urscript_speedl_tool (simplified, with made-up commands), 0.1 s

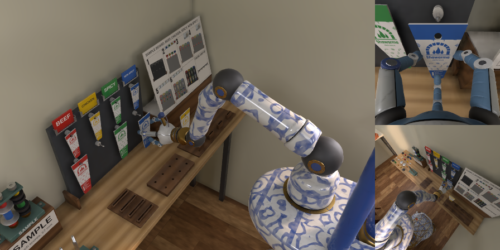R -169 975 1088, -79 34 52, 62 46 64, 67, tips 0 -42 147, 37 22 147, -35 20 146. Base. Camera 1088, 0 65 76, 100 0 0

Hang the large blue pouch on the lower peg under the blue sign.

speedl(in_tool([0.019, -0.007, 0.004, 0.00, 0.00, 0.00]), a=5)
rq_move(139)
set_thumb([0.000, 0.010, -0.001])
set_index([0.000, 0.000, 0.000])
set_middle([0.000, 0.000, 0.000])
set_base([0.000, 0.000, 0.00])
